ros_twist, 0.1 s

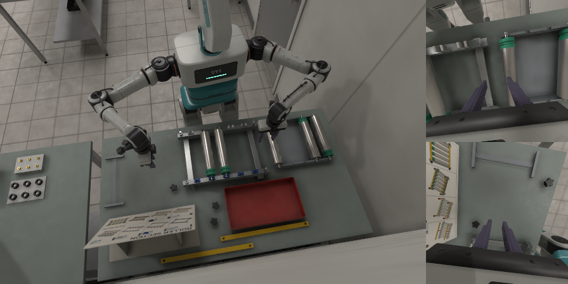R 420 -390 1018, -1 0 -100, -99 11 1, 30. L 426 188 962, 0 -1 -100, 11 99 -1, 58. Base. Camera 914 -221 2127, -42 11 -90, 27 96 -1

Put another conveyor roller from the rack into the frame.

right_twist: {linear: {x: 0.000, y: 0.000, z: 0.000}, angular: {x: 0.00, y: 0.00, z: 0.00}}
right_gripper: {position: 0.030}
left_twist: {linear: {x: 0.005, y: 0.125, z: -0.076}, angular: {x: 0.00, y: 0.00, z: 0.00}}
left_gripper: {position: 0.058}
cmd_vel: {linear: {x: 0.000, y: 0.000}, angular: {z: 0.00}}
